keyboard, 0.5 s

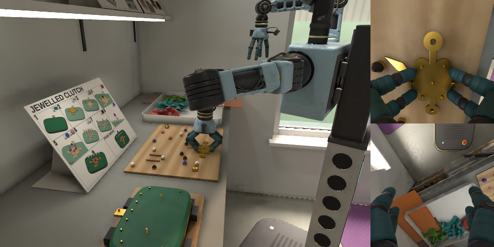R 363 149 1308, 0 100 0, -62 0 -78, 112, tips 19 -66 131, 19 66 131, -19 66 131, -19 -66 131. L 76 466 911, 0 100 0, 98 0 -17, 43, tips 19 30 114, 19 -29 114, -19 -30 114, -19 30 114. Base. Camera 476, 0 36 93, 100 0 0

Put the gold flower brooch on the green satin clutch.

L> d1 f1 x18 thumb 0 -5 -2 index 0 10 -5 middle 0 9 -3 ring 0 -10 -5
